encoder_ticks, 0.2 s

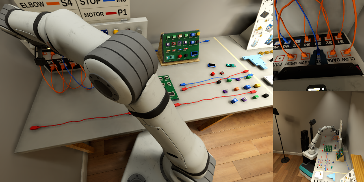R joints -78 33 65 -27 60 56, 287 674 156, 46 29 -84, -52 85 0, 11. Torso joints 278. Base. Head 21 56. Camera -11 175 498, 52 20 -83, 36 -93 0
1155,2428,2792,1738,2734,2691,11,278,0,0,2048,2286,2684

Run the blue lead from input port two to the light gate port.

1161,2441,2773,1739,2734,2683,0,278,0,0,2048,2285,2684
